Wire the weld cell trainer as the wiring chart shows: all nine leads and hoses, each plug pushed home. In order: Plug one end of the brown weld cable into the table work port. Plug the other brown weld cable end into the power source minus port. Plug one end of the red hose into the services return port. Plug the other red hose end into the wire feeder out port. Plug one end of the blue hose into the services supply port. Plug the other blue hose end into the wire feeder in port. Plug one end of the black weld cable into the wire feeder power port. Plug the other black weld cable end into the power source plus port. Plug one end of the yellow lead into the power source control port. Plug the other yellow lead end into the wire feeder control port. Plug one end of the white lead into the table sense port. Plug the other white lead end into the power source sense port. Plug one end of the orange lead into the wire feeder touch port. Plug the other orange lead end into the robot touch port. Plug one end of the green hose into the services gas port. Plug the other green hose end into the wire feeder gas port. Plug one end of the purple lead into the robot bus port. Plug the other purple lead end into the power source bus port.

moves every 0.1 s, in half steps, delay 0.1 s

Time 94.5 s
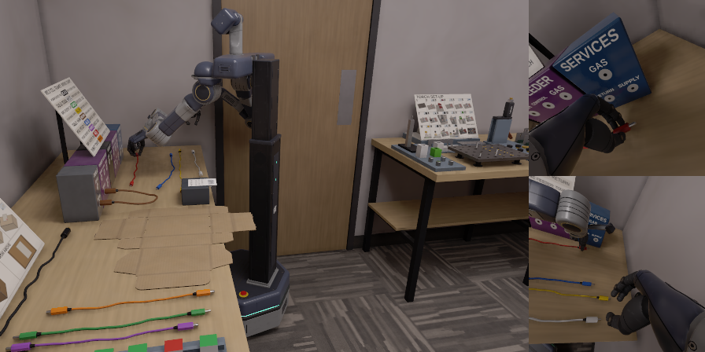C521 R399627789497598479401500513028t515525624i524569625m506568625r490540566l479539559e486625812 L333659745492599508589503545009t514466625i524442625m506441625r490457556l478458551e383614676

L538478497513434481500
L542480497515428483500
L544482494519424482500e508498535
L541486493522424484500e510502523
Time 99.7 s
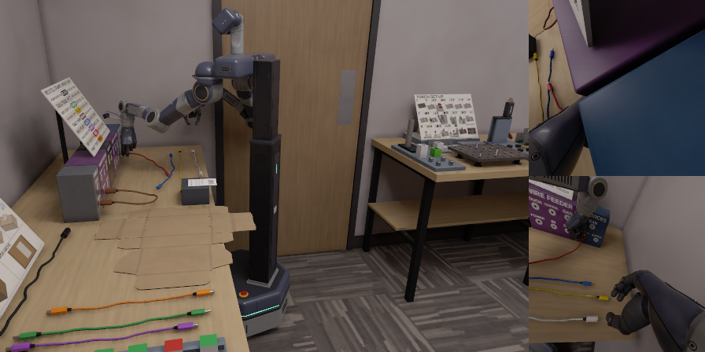C521 R399627789497598479401500513028t515525624i524569625m506568625r490540566l479539559e486625813 L319656737479591537472458586008t511465624i524443625m504441625r490457556l478458551e379603691

hold
L486498498t509468486i496517492
L488498502
L488500502
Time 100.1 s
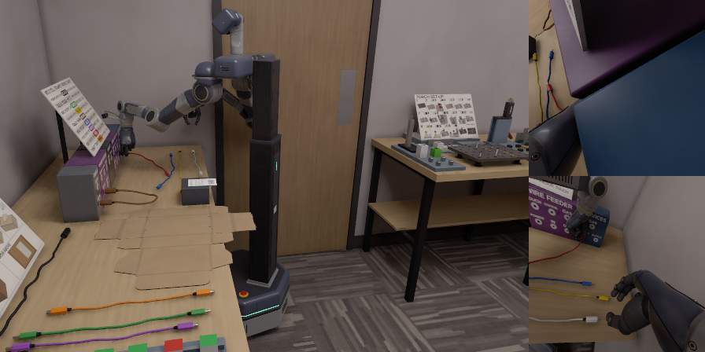C521 R399627789497598479401500513028t515525624i524569625m506568625r490540566l479539559e486625813 L318656737479591537471458586008t511465624i523443625m504441625r490457556l478458551e378603691

L496500501
L504498499
L504500497
hold
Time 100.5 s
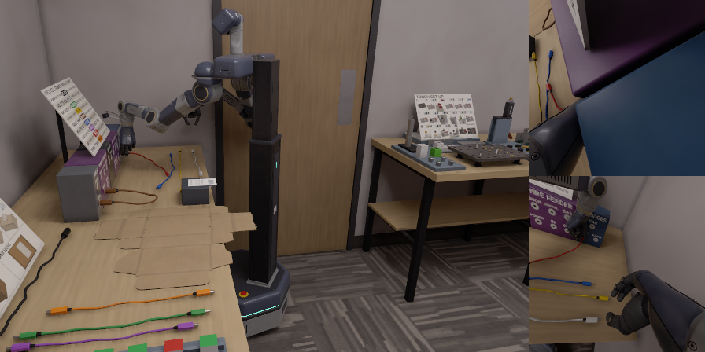C521 R398627789497598479401500513028t515525624i524569625m506568625r490540566l479539559e486625813 L318656737478590537472458586009t512465624i523443625m504441625r490457556l478458551e378603691

hold
L504498499
L506500501t507475490i498514494m501513494
Lt502491497i499505498m501504498
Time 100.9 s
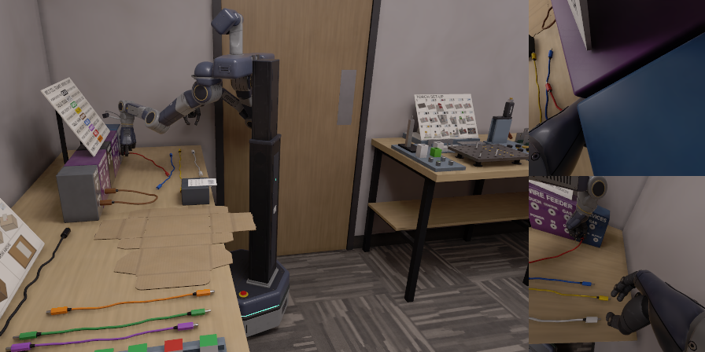C521 R399627789497598479401500513028t515525624i524569625m506568625r490540566l479539559e486625813 L318656737478590537472458586009t513466625i523443625m504441625r490457556l478458551e379604690

Lt499501500i500499500m500499500
Lt499502500i500498500m499498500
L504498499t499503500i500497500m499497500
Lt499504500i499496500m499496500
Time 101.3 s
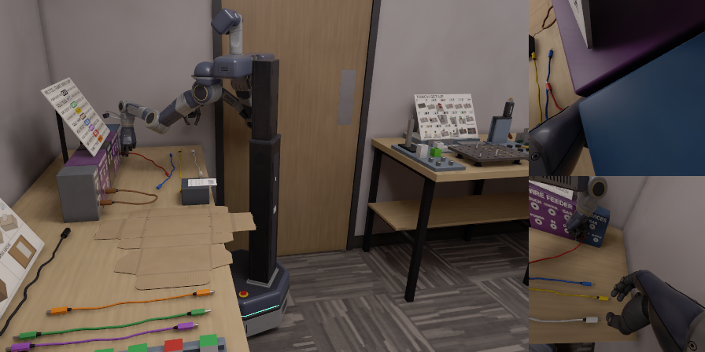C521 R399627789497598479401500513028t515525624i524569625m506568625r490540566l479539559e486625813 L319656737478590537472458586014t512468625i523440625m504439626r490457556l478458551e379604690

Lt501505500i500494500m500494500r500502504l501502503
Lt502503500i501496500m501496500r500501503l500501503
Lm502499500r500502506l500501504
Lt502500500r500500504l500501502
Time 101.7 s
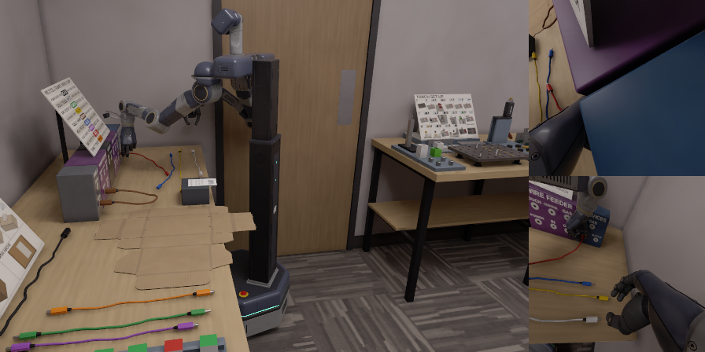C521 R399627789497598479401500513028t515525624i524569625m506568625r490540566l479539559e486625813 L319656738478590537472458586024t513473625i523435625m505433626r490458559l478459554e379604690

Lr500500504l501502504
Lr500500502
L504496497r500500502l501500504
L507486493r500500502l500500502
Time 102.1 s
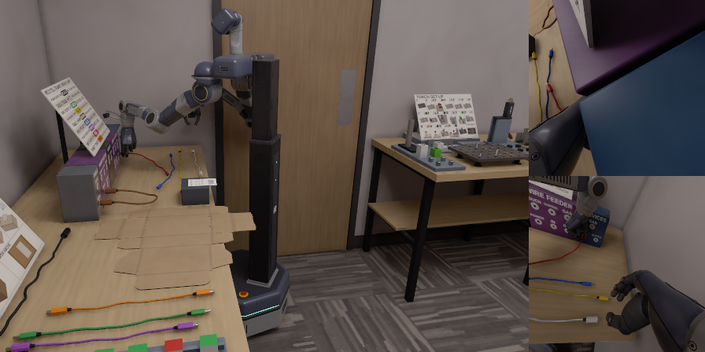C521 R399627789497598479401500513028t515525624i524569625m506568625r490540566l479539559e486625813 L319656738478590537472458586023t515473625i523435625m506434626r490459564l479461558e379604690

L512472488500502500500e495500483
L527458491498508502500r500501501
L545448500494514503500
L554448509493522505500
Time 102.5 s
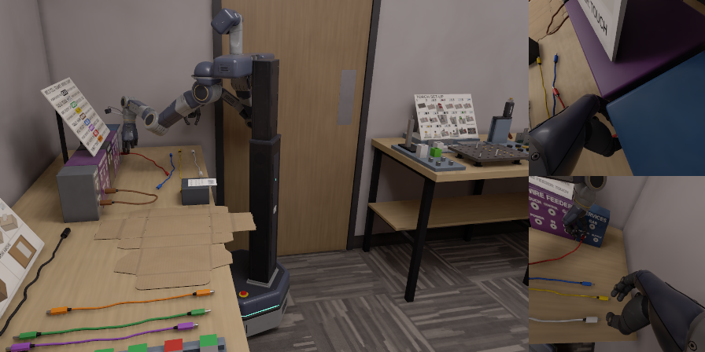C521 R399627789497598479401500513028t515525624i524569625m506568625r490540566l479539559e486625812 L323649736478590537476459588023t515473625i524435625m506434626r490459566l478461559e379606687

L558452518493526507500e501504492
L557454523491526508500e478474479
L554460521493524507500e463450472
L547468514493522505500e463446476
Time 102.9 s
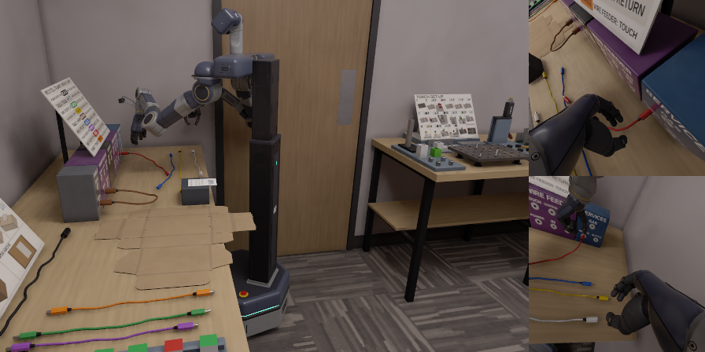C521 R399627789497598479401500513028t515525624i524569625m506568625r490540566l479539559e486625812 L336639741480591535496463593023t515473625i524435625m506434626r490460566l478461559e378605683

L534478508494516503500e476460488
L521486504498510500500e487476496
L511492502
hold
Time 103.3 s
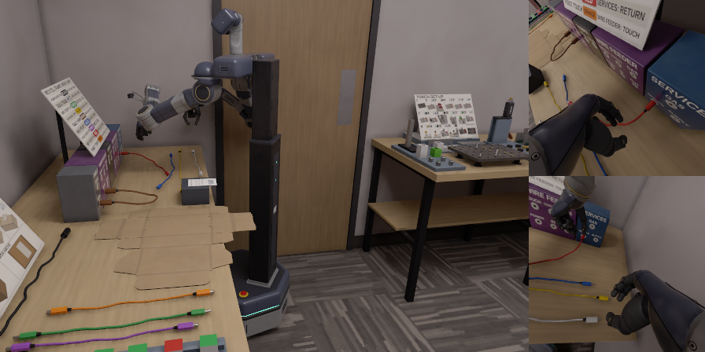C521 R399627789497598479401500513028t515525624i524569625m506568625r490540566l479539559e486625813 L342635743481592534506466594023t515473625i524435625m506434626r490460566l478461559e372597680

L502498498500500500500
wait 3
B499500504
B496501514
B492502526
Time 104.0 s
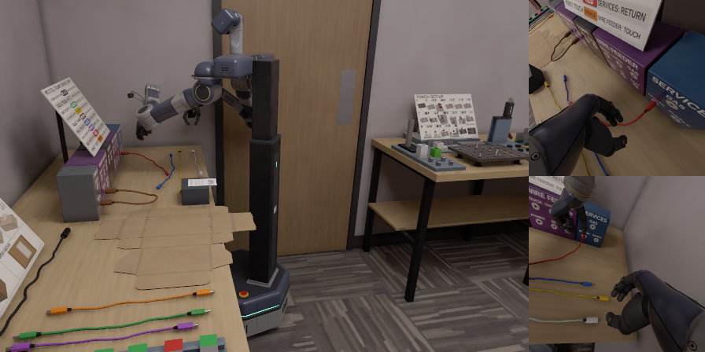C521 R398627789497598479401500512028t515525624i524569625m506568625r490540566l479539559e486625812 L342635742481592534506466594023t515473625i524435625m506434626r490460566l478461559e372597679

B489503537
B486504547
B484505555
B482505563
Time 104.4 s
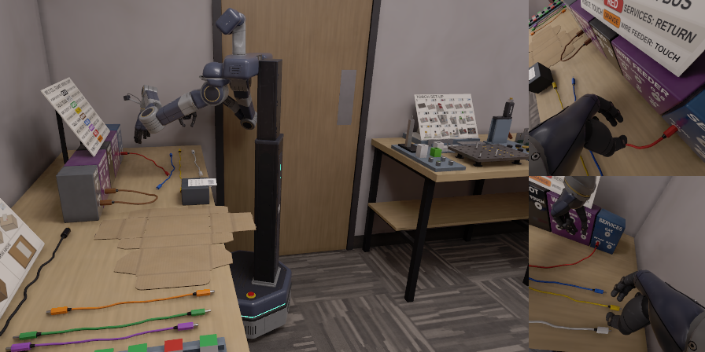C521 R394627776500598479400500500028t515525624i524569625m506568625r490540566l479539559e479625811 L345634722477592532494466594023t515473625i524435625m506434626r490460566l478461559e381597666

B480505569
B478505574
B477505576
B477505577
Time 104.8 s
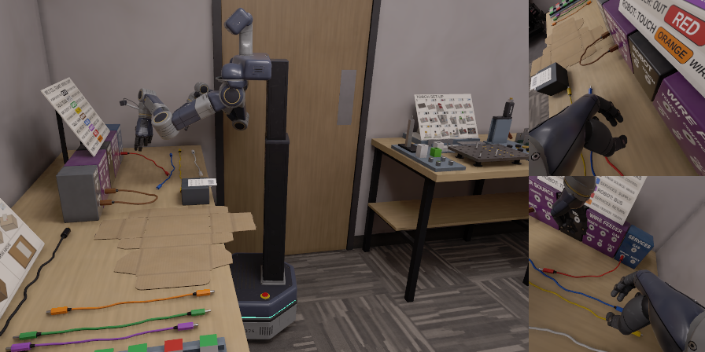C521 R391627753505598479402500478028t515525624i524569625m506568625r490540566l479539559e467625805 L354635689471592526474466590023t515473625i524435625m506434626r490460566l478461559e401597643

B478506575
B479506572
L500500500 B480505568
B482504562
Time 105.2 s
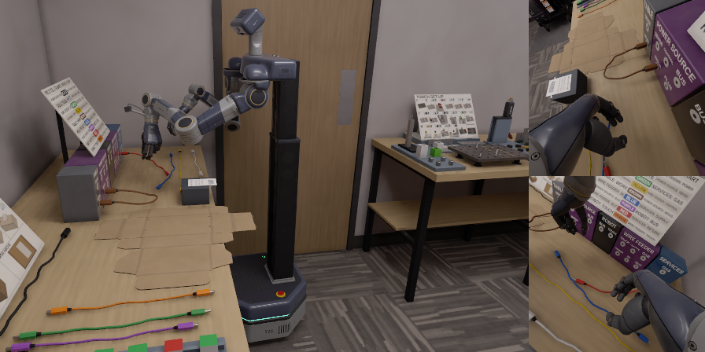C521 R393627728509598481410500457028t515525624i524569625m506568625r490540566l479539559e455625796 L372634658466592519454466582023t515473625i524435625m506434626r490460566l478461559e428597624

B484504554
B487504545
B490503534
B493502523
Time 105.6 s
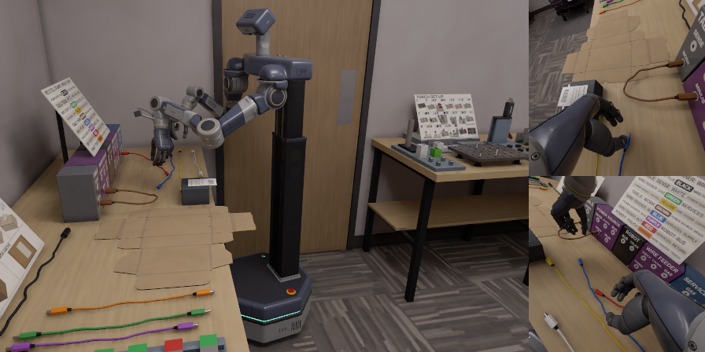C521 R398627712512598483418500443028t515525624i524569625m506568625r490540566l479539559e447625788 L388634639463592513442466574023t515473625i524435625m506434626r490460566l478461559e450597613

B497501512
hold
hold
hold
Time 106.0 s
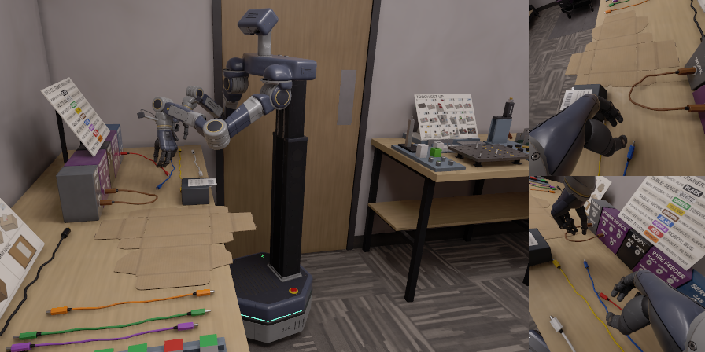C521 R399627708512598483419500441028t515525624i524569625m506568625r490540566l479539559e446625785 L391635636463592512439466572023t515473625i524435625m506434626r490460566l478461559e456597611

hold
hold
hold
hold
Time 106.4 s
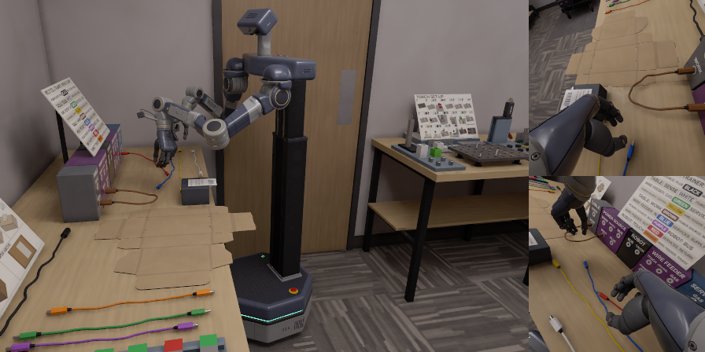C521 R399627709512598483419500441028t515525624i524569625m506568625r490540566l479539559e446625786 L391634636463592512440466572023t515473625i524435625m506434626r490460566l478461559e456597611

R500502500i500499500m500499500
R492518494499506502500t500503500i500498500
R482536490499512504500t501508499i499496499m500496499r500500498l500500498
R476550486498514506500t500502500i500499500m500499500r499500500l501500500
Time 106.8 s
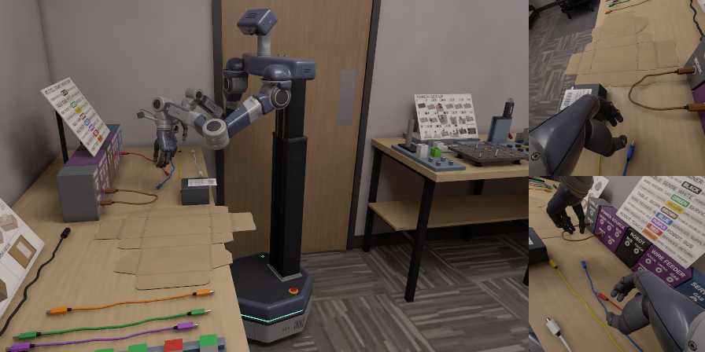C521 R397630708511598482418499443026t515527624i524567625m506567625r490540566l479539559e447626785 L391635636463592512439466572023t515473625i524435625m506434626r490460566l478461559e456597611

R470560484498518506500t500506499i500496500m500496499r500500498l500500499
R465566481497520508500t499500500i500501500m500499500r500500501l500500501e540522474
R465568481497520508500t500498500i500500501m500500501l500500501e524508490
R467562485500520507500t500496501i500501500e503494509
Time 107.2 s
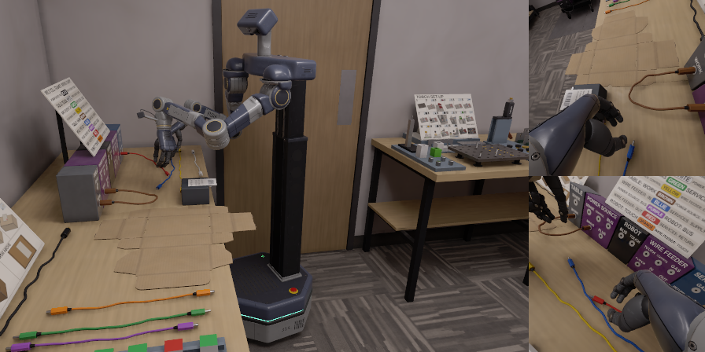C521 R390643704504598479411494455018t515531624i523565625m506564625r490540565l478539559e456631779 L391635636463592512439466572023t515473625i524435625m506434626r490460566l478461559e456597611

R473552487500516507500m500501500e487488520
R481538489498512506500e481488521
R487526494498510503500e483490515
R493514496e489494505
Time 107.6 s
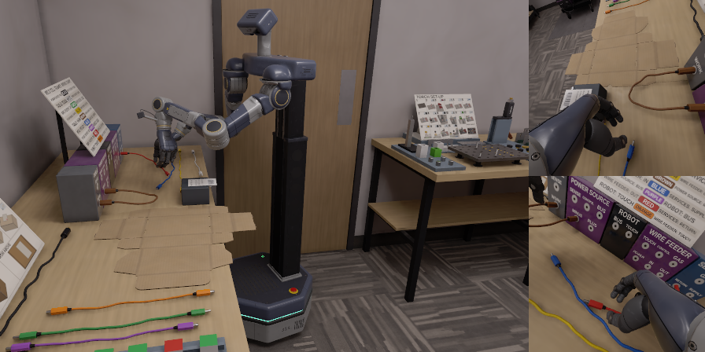C521 R383654701498598479407490465023t515528624i524566625m506565625r490540566l479539559e455629782 L391635636463592512439466572023t515473625i524435625m506434626r490460566l478461559e456597611

R497508498501502503500e496500499
hold
hold
hold
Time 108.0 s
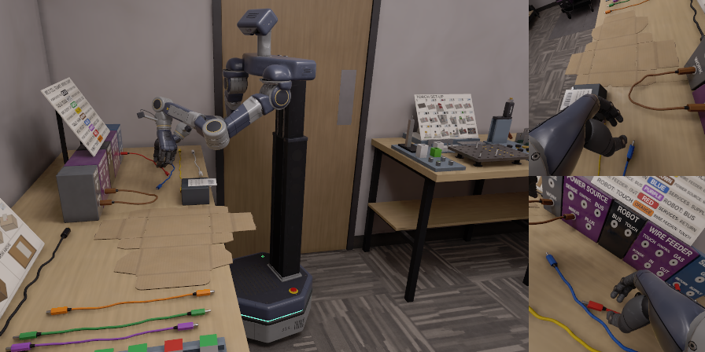C521 R382656701496598479406489467023t515528624i524566625m506566625r490540566l479539559e454629783 L391635636463592512439466572023t515473625i524435625m506434626r490460566l478461559e456597611

R505508486498496499500
R506520473498490499500
R505526472500490500500
R503526481500492500500
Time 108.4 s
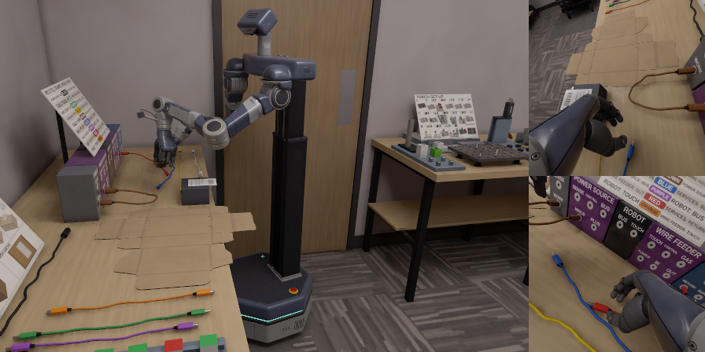C521 R383659697498598478408490463023t515528624i524566625m506566625r490540566l479539559e453629782 L391634636463592512439466572023t515473625i524435625m506434626r490460566l478461559e456597611

R501524488
R499520494
R496514495
R493510496
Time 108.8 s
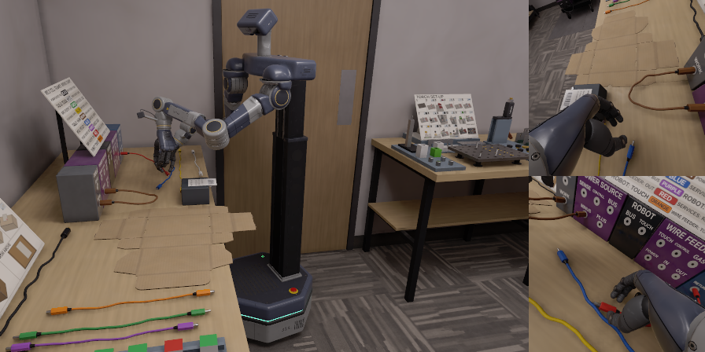C521 R382664695499598478409490460023t515528624i524566625m506566625r490540566l479539559e452630781 L391634636463592512439466572023t515473625i524435625m506434626r490460566l478461559e456597611

R495512497
R500514500
hold
hold
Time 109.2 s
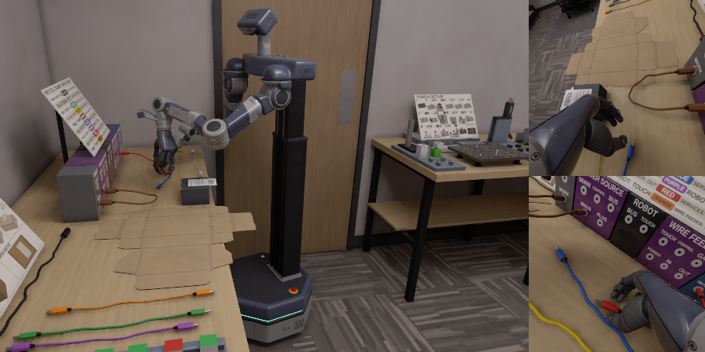C521 R381666694499597478409490460022t515528624i524566625m506566625r490540566l479539559e452630780 L391634636463592512439466572023t515473625i524435625m506434626r490460566l478461559e456597611

Rt500504500i500497500m500496500
Ri500496500
Rt500505500i500496500m500496500
R500504500t500505500i500496500m500495500
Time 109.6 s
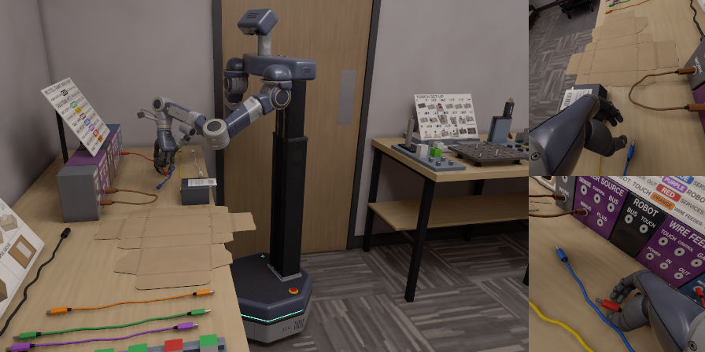C521 R382666694499598478409490460017t516530624i524562625m506562625r490540566l479539559e452630780 L391634636463592512439466572023t515473625i524435625m506434626r490460566l478461559e456597611

Rt499505500i500496500
Rt499500500i500496500m501500500
Ri500495500m500501500
Rt500503499i500499500m500499499
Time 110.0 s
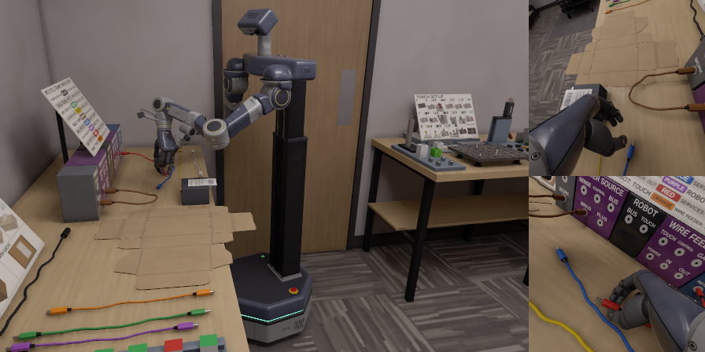C521 R381666694499597478409490460013t515531625i524558625m506560625r490540566l479539559e452630780 L391634636463592512439466572023t515473625i524435625m506434626r490460566l478461559e456597611

Rt500511497i499497498m500495498r500500499l500500499
Rt501519494i499494497m500492497r500500497l501500497
Rt502523492i498491496m499490496
Rt502521493r500500497l501501497
Rr500500497
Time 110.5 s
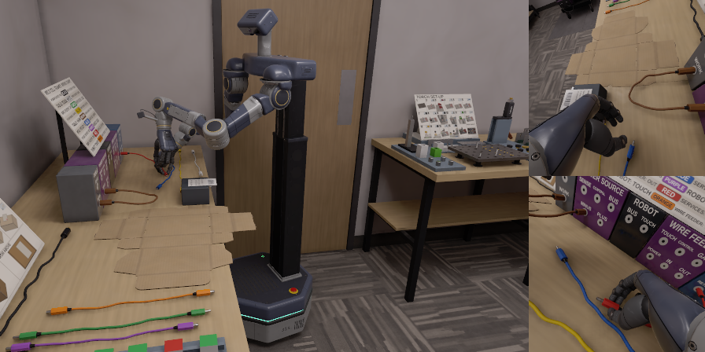C521 R381666694499597478409490460009t515534624i524557625m506559625r490540564l479539557e452630780 L391634636463592512439466572023t515473625i524435625m506434626r490460566l478461559e456597611

Rr500500497l500500498
Rr500500497l500500498
hold
Rr500501497l500501498
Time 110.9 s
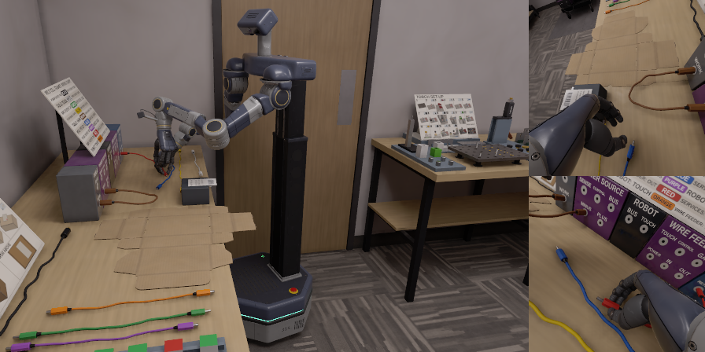C521 R381666694499597478409490460009t515534624i523557625m506559625r490540560l479540554e452630780 L391634636463592512439466572023t515473625i524435625m506434626r490460566l478461559e456597611

R501500503
R499490504
R497476508502502501500r500501499l500501498
R495462511501510498500
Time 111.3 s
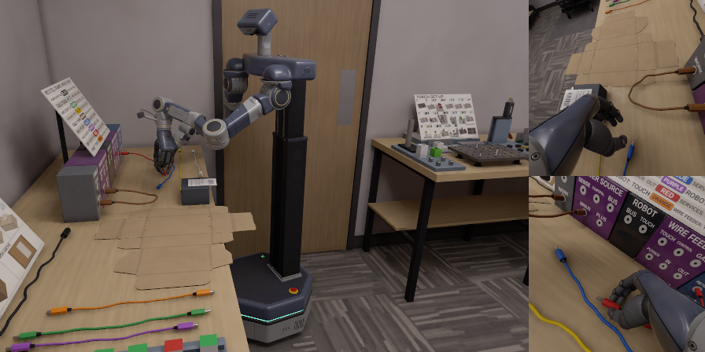C521 R381665695499598478409490460009t516534624i523558625m506559625r490541557l479541552e452630780 L391635636463592512439466572023t515473625i524435625m506434626r490460566l478461559e456597611

R489454517502522494500
R481452521503540488500t501520493i499491497r499501499
R474454528506558485500
R469460535505570479500e437500455
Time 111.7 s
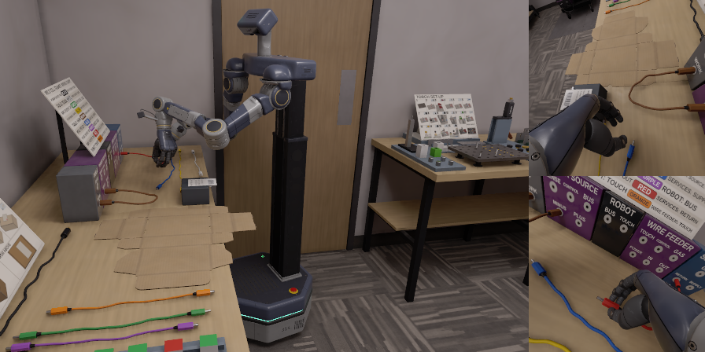C521 R377655699500598480402497482009t515534624i524558625m506559625r490542556l478542551e450633774 L391634636463592512439466572023t515473625i524435625m506434626r490460566l478461559e456597611

R461466539501578477500e412480469
R455472545498582477500e411474474
R453482548494582477500e425474476
R450494553490580479500e441476477
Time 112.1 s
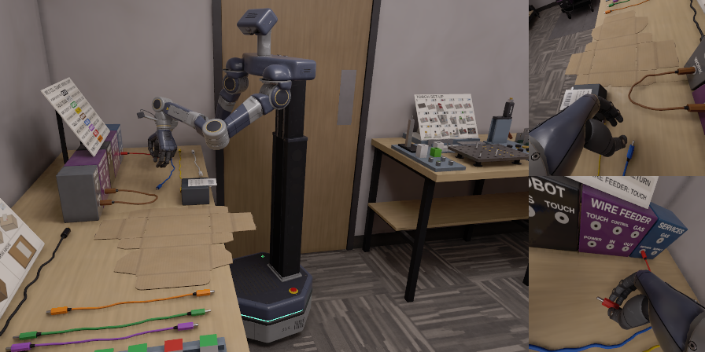C521 R368649708506597478410514540009t515534624i524558625m506559625r490542556l478542551e435630766 L391635636463592512439466572023t515473625i524435625m506434626r490460566l478461559e456597611

R446502555486580481500e453478480
R446510558485580483500e462482484
R447514556483576486500e468482486
R453518545485566490500
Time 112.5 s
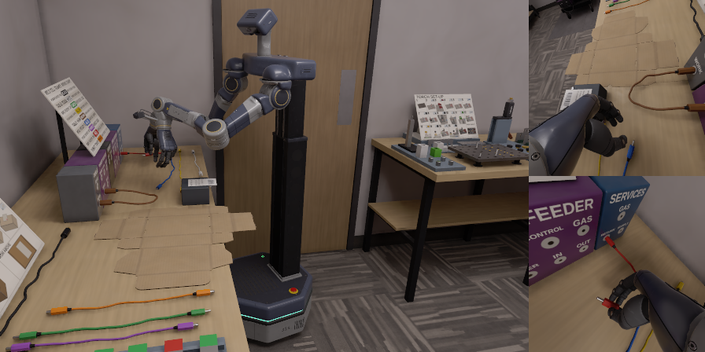C521 R356650720502593465452532581009t515534624i524558625m506559625r490542556l478542551e424626762 L391635636463592512439466572023t515473625i524435625m506434626r490460566l478461559e456597611

R460522531487552494500
R472522517489536498500
R482516505494520498500
R492510502497510501500
